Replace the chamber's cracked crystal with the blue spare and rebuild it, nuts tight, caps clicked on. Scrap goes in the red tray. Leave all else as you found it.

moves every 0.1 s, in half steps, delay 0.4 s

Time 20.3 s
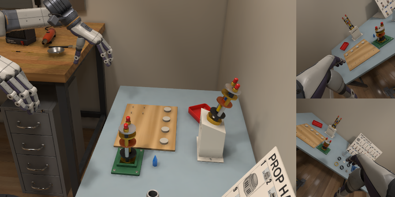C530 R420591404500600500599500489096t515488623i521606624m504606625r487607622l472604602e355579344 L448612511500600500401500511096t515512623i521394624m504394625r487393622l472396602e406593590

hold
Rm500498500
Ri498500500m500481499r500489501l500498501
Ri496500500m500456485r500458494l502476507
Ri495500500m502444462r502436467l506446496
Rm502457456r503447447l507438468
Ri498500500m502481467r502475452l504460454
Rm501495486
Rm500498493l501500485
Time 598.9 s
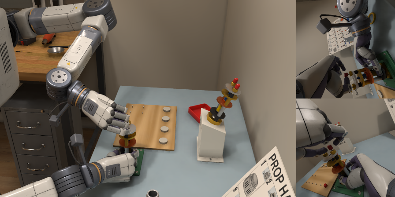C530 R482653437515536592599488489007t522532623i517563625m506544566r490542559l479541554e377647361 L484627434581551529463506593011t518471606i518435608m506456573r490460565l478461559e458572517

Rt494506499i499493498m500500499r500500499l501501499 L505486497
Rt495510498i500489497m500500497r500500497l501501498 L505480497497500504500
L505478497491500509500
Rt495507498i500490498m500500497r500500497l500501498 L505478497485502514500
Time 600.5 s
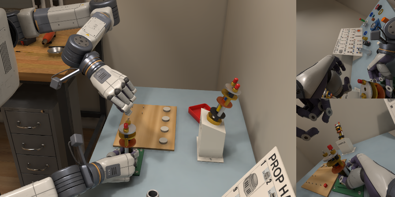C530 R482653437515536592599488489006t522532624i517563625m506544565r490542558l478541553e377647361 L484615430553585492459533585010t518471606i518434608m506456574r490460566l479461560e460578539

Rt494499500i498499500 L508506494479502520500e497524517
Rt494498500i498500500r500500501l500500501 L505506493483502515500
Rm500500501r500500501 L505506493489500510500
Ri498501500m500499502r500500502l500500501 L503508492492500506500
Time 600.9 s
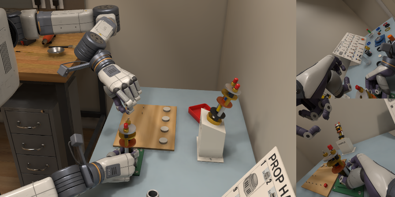C530 R482653437515537592599488489007t522532623i517563625m506544567r490541560l479540554e377647361 L484615429536589472455543578010t518471606i518434608m506456574r490460566l479461560e459587545

Rt494501500i499498500 L504506494
Rt494505499i499494498m500500499r500500499
Rt495510498i500489497m500500497r500500497l500501498
Rt495509498
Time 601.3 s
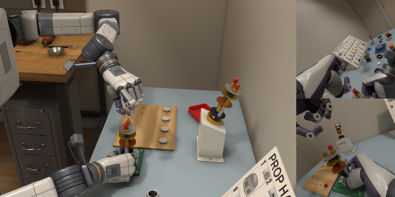C530 R482653437515537592599488489007t522532623i517563625m506544569r490541561l479540556e377647361 L484615427527589462451547574010t518471606i518434608m506456574r490460566l479461560e459590547

Rt494507498i499491498m500500497r500500497l501501498
Rt494506498i499492498m500500497r500501497l501501498 Lt501500501i500499501
Rm500500497l500501498 Lt518491503i499487507m499500510r500500502
Rm500500497r500501498l500500498 Lt538474498i500464510m498483538r499499520l500500509
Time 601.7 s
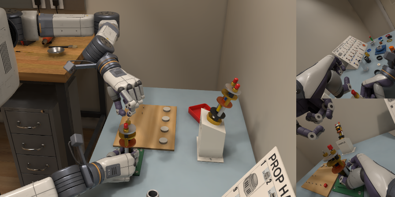C530 R482653437515537592599488489006t522532623i517563625m506544569r490541561l478540556e377647361 L484616427527588461451547573010t518471606i518434608m506456574r490460566l479461560e459591547

Rm500501498l500500498 Lt546456486i503440500m497436550r496468550l495488534
Rr499501498 Lt531445473i508440486m499401525r492415543l486451543
Lt503446467i509458480m500406491r493398510l480423521
Lt489464476i507482486l483431496
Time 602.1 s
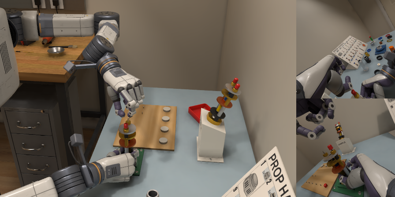C530 R482653437515537592599488489006t522532623i517563625m506543564r490542557l478542552e377647361 L484616427527588461451547573010t535463610i516421615m506456587r490461571l479462561e459591547

Lt490483487i503493492l494459481
Lt493495498m500497496r500492492l500486489
Rt494504499i499495499m500501499 Lt497499501m500499498l501494494
Rt494501500i499497499m500501500r500500501l500500501 L504506498t497500502
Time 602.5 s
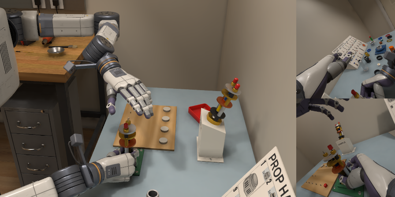C530 R482653437515537592599488489006t522532623i517563625m506544563r489543556l478542551e377647361 L484616427527588461451547573031t563401576i525359600m504351607r482363606l461392598e459591547

Rt494500500i499498500m500500502r500500502 L504512498501498502500t498500501
Rt494499500i499499500m500499503r500499503l501499503 L505522497501494502500
Rt494498500i498500500m500499504r500499503 L506530499500488500500
Rm500499504r500499503l501499503 L506536499500480500500t500500499
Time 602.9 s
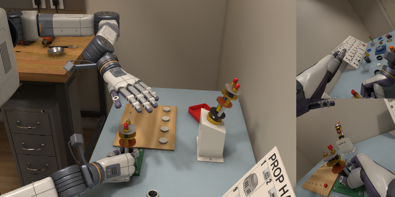C530 R482653437515537592599488489007t522532623i517563625m506545563r489543556l478542551e377647361 L484616427527588461451547573029t556396575i526357597m504347603r482356598l460378586e459591547

Rm500499504r500499503l501499503 L504540498500474500500
Rt494500500i498498500 L505548497500472500500
Rt494505499i499494498m500501500l501500500 L506554499500474500500e496540471
Rt495508498i500490497m500500497r500501498l500501498 L506554499500482500500t500499500e495534482
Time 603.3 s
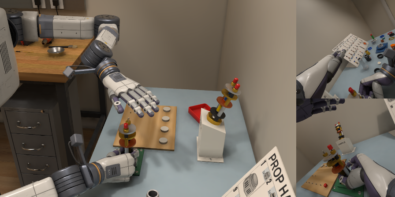C530 R482653437515537592599488489007t522532623i517563625m506544567r490542559l478541554e377647361 L485621427529588463445547569029t555396575i526357596m504347602r482356598l460377585e459595545

Rt495507498i500491497 L506548499
Ri499492498m500500497r500501497l500500498 L507540501
Rm500500497r500501497l500501498 L506532499
L504522500t501501500
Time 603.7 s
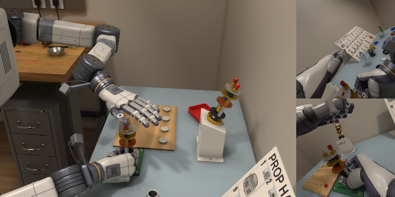C530 R482653437515537592599488489006t522532623i517563625m506544568r490541561l479540555e377647361 L485630427535588468434547559029t555396574i526357596m504347602r482356598l460377585e458603540

Rm500501498r500501498l500501498 L504514498
Rt494505499r500501498 L504506500t500501500
Ri499493498m500501499 L504504498
Rt494504499i499494498
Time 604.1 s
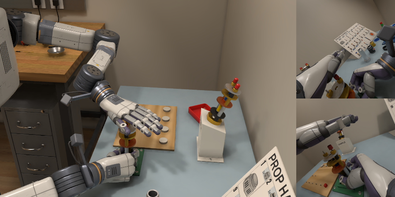C530 R482653437515537592599488489006t522532623i517563625m506544565r490542558l478541553e377647361 L486636427536588469434547558029t555396574i526357596m504347602r482356598l460377585e457607540

Rt494503499i499495499 Lt499499500
Rt494502499i499496499r500500501
Rt494504499i499494499m500500501l501500501 L504506500
Rt494505499i499493498l501500500 L504510500t501500500
Rt495507498i500491497m500501500 L504514500t501500500
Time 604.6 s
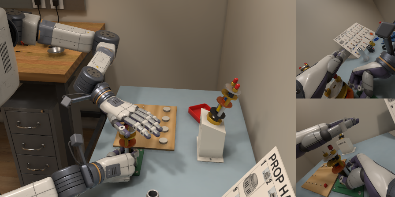C530 R482653437515537592599488489007t522533623i517563625m506545563r490543556l478542551e377647361 L486637427536588469434547558030t555397574i526357596m504347602r482356598l460377585e457608540

Rt494506499i499492498m500500499r500500499 L504516498
Rt494505499i499493499 L504516498
Rt494506498i499492498 L502514499t501501500
Rt494504499i499494499 L504512500
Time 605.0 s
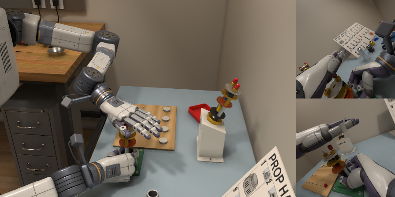C530 R482653437515537592599488489007t522532623i517563625m506545564r490543557l478542552e377647361 L486638427535588469434547558029t555396574i526357596m504347602r482356598l460377585e457608540

Rt494502500i499496499 L504510500t499500500
Rt494500500i499498499m500500502r500499501l500500501 L504510500t499500500
Rt494499500i499499500m500499503r500499502l500499502 L504508498
Ri498500500m500499504r500499503l500499503 L504508498
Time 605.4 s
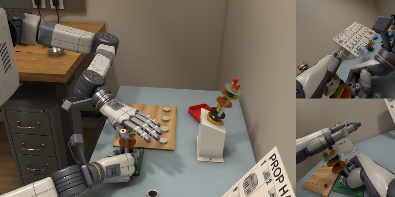C530 R482653437515537592599488489006t522533623i517563625m506545563r490543556l479542551e377647361 L486640427536588469434547558029t556396574i526357596m504347602r482356598l460377585e456610540

Ri498499500m500499504r500499504l501499503 L504506498
L504506498
L504506500
Rm500500501 L504508498
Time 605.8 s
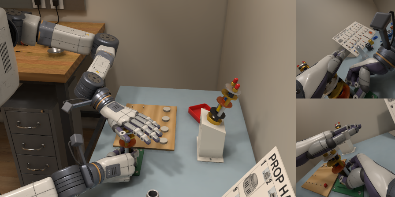C530 R482653437515537592599488489006t522532623i517564625m506544565r490542558l478541552e377647361 L486642427536588469434547558029t555396574i526357596m504347602r482356598l460377585e456611540

Rt494500500 Le502496499
Ri499498500 L502506499
L503506501
hold
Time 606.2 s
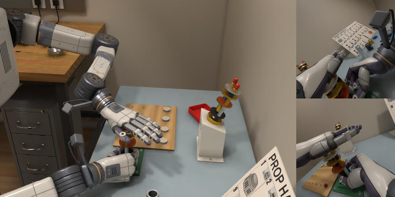C530 R482653437515537592599488489006t522532623i517563625m506544568r490541561l479540555e377647361 L486642427536588469434547558029t555396574i526357596m504347602r482356598l460377585e456612540

Rt494499500i498499500
Ri498500500 L504502498
Rl500500501
Rm500500501r500500501
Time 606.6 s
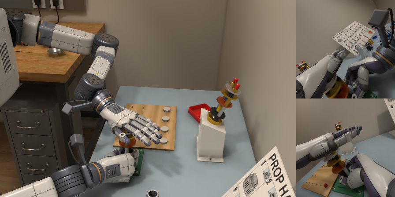C530 R482653437515537592599488489006t522532623i518563625m506544569r490541561l479540555e377647361 L486643427535588469434547558029t555396574i526357596m504347602r482356598l460377585e456611540

hold
hold
L504504500
Rt494502500i499496499
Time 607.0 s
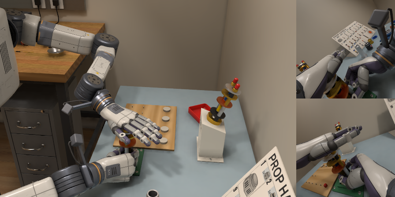C530 R482653437515537592599488489006t522532623i517563625m506544569r490541561l479540555e377647361 L486643427535588469434547558029t555396574i526357596m504347602r482356598l460377585e456611540

Rt494503500m500500498r500500498l500500499 L504506500
Rm500500497r500500497l500500498
Rt494501499 L504508498
Rt493500500i498498500
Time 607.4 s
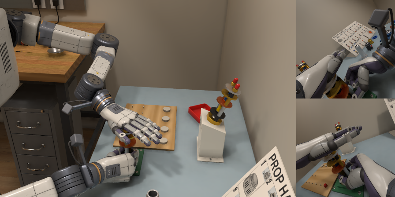C530 R482653437515537592599488489006t522532623i517563625m506544570r490541562l479540556e377647361 L486643427535588469434547558029t555396574i526357596m504347602r482356598l460377585e456611540

R501526502t493499500i498499500
Rt494500500i498498499m500500501r500500501l501500501
Ri498499500 L504508500
Rt494499500m500500502r500500502
